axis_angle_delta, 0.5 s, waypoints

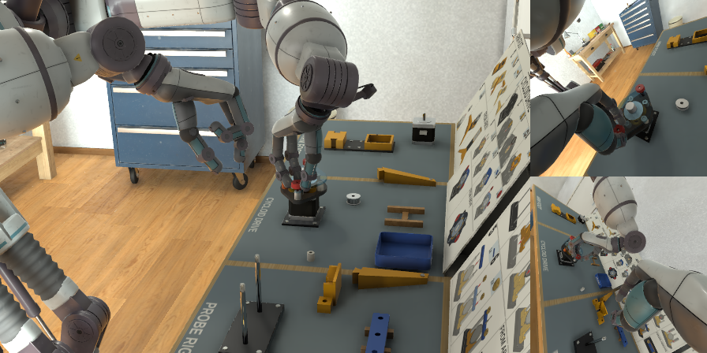R 619 -333 254, 32 -7 -95, 73 65 19, 10, tips 21 36 153, 24 79 155, 9 55 93. L 683 -65 110, 0 0 -100, 77 -64 0, 15, tips 22 -39 153, 33 -73 154, 9 -75 154. Base. Camera 950 -1467 691, -21 90 -37, 98 22 -4

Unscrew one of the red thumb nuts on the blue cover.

right position: 0.0 0.0 0.1; rotation: 0.17 -0.97 -0.16 0.9; gripper: 1.1; thumb: 0.0 0.0 0.0; index: 0.0 0.0 0.0; middle: 0.0 0.0 0.0
left position: 0.0 0.0 0.0; rotation: 0.00 0.01 1.00 47.2; gripper: 0.1; thumb: 0.2 -2.4 -0.8; index: -0.2 0.9 -0.3; middle: -0.1 1.3 -0.5
base: 0.0 0.0 0.0
